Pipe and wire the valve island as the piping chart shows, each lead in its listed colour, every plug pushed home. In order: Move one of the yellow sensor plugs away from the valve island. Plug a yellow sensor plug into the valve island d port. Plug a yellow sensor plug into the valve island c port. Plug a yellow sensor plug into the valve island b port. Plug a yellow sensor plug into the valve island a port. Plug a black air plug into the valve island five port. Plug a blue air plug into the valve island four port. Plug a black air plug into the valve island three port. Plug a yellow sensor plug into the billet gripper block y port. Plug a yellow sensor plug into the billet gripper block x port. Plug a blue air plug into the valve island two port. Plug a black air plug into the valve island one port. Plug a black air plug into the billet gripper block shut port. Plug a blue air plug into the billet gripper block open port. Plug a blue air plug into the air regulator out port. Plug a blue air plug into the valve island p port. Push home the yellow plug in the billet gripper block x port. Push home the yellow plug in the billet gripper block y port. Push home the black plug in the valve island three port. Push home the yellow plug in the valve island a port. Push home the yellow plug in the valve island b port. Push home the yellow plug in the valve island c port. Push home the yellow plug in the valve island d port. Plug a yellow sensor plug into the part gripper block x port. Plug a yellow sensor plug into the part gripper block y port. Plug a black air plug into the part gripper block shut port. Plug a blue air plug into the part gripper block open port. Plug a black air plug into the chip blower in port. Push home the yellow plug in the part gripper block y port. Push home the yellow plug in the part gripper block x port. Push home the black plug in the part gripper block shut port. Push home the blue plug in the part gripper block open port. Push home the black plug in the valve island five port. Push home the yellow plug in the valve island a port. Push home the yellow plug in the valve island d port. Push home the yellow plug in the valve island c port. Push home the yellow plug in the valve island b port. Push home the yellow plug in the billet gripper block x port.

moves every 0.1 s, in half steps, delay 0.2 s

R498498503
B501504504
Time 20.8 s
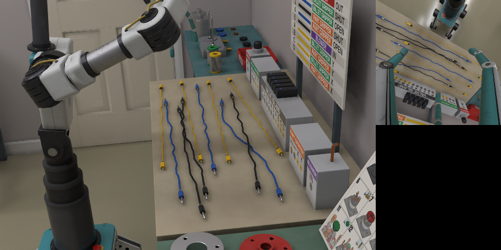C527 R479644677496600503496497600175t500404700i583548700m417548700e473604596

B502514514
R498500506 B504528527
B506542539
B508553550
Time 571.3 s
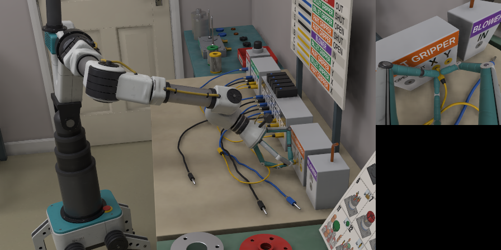C527 R573715589578557475442554439007t500496662i510506667m486504669e435633581

R514490504i477485484m529488480
R514490504
R513488506i477483484m530487479
R513488506
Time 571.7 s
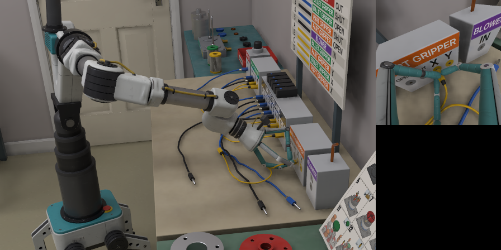C527 R574714589582552478447557438006t500501659i508509666m485504670e434633580

hold
hold
hold
hold
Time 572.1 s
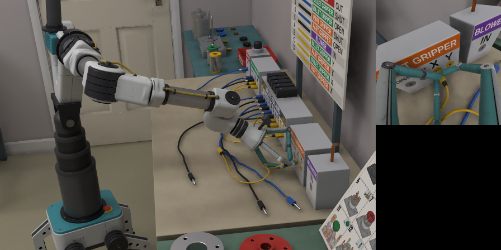C527 R575714589582553478447557438008t500503656i508509667m485503670e435634581

hold
hold
hold
hold
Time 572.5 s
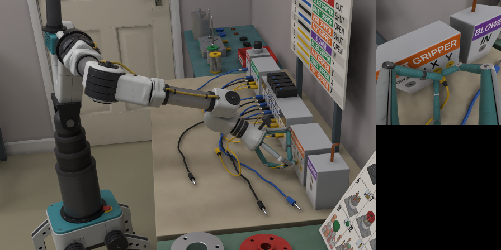C527 R575714589582552478447557438008t500503656i508509667m485503670e435634581

hold
hold
R506490506
R506492506t500503501i479483485m528489481
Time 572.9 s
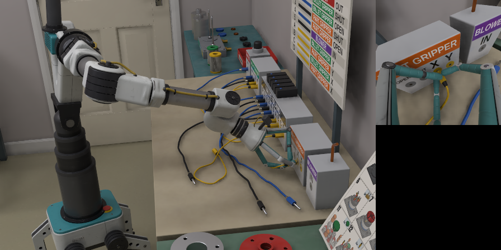C527 R575714589582552478447557438008t500503656i508509667m485503670e435634581

R502494504t500499504i484486490m523492486
R501496503t500491508i494492496m512498493
R502498501t500481511i505498500m501504497
R502498501t500480510i506499500m500505497
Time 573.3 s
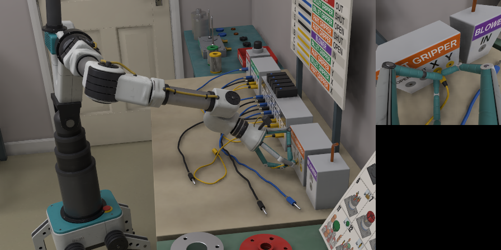C527 R575714589582552478447557438008t500503657i508509667m485503670e435633581

Ri506501501m500506498
Rm501506499
Rt500493504i501501501m502506499
Rt500493504m503506499
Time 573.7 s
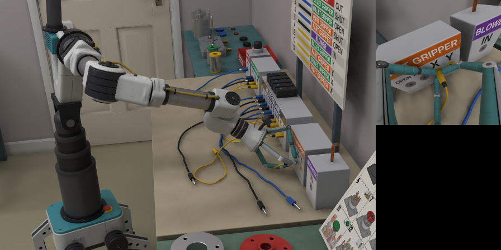C527 R575714589583552478447558438017t500488665i514507667m484505668e435633581

R497498501504504501500t500492504i499500500m504506499
R494500501510508499500t500491505
R491500499519516501500t500491505m504505499
R488502499526522501500t500491505m504505499
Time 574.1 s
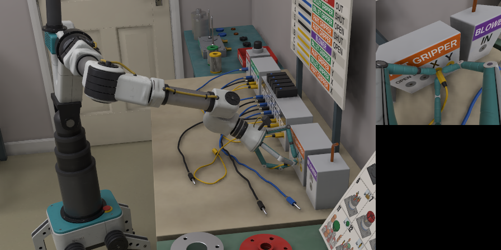C527 R575714589583552479447558438019t500487665i515508668m484507667e435633581

R487502498528524502500t500492504
R487502498528522502500t500499502i498499500m501502500
R489500498521516502500t500504498i495497498m504497498
Rt500512492i489494493m510492494
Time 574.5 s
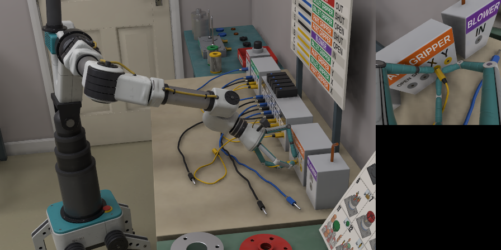C527 R573715589580555477441565452022t500482668i514508668m486510667e434633580

R494498501504504501500t500517489i484491489m517489489
Rt500513493i485492491m516491491
Rt500505499i490496495m510496495
Rt500502501i492496496m509497497
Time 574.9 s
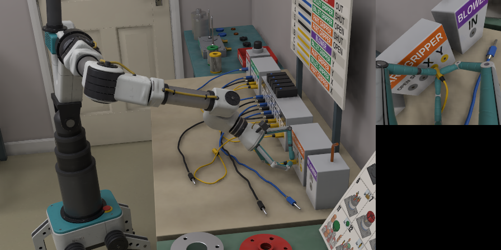C527 R572716588578558476438569463011t500490663i511505666m487505665e434633580

Rt500505499i488494493m513495494
R497498501t500506498i486493492m514494493
hold
Rt500506498i487494492
